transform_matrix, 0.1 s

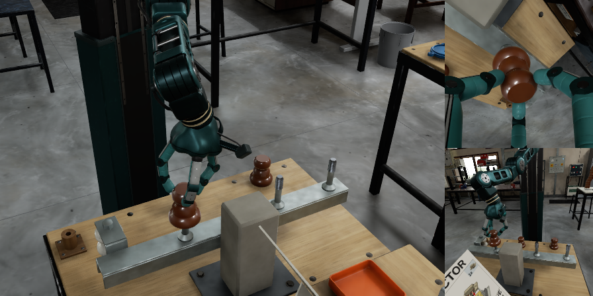R 507 -345 249, -4 -25 -97, -15 -96 26, 42, tips 0 -29 151, 25 15 152, -26 15 151. Base. Camera 1074 -875 878, -55 62 -56, 74 67 1
matrix: 0.988 -0.145 -0.042 0.507 -0.151 -0.955 -0.255 -0.345 -0.003 0.258 -0.966 0.249; gripper: 0.042; thumb: 0.000 -0.029 0.151; index: 0.025 0.015 0.152; middle: -0.026 0.015 0.151
base: 0.000 0.000 0.000

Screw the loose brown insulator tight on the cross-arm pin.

matrix: 0.802 -0.576 -0.156 0.506 -0.597 -0.774 -0.209 -0.346 -0.001 0.261 -0.965 0.249; gripper: 0.027; thumb: 0.000 -0.017 0.147; index: 0.009 0.005 0.145; middle: -0.010 0.006 0.145
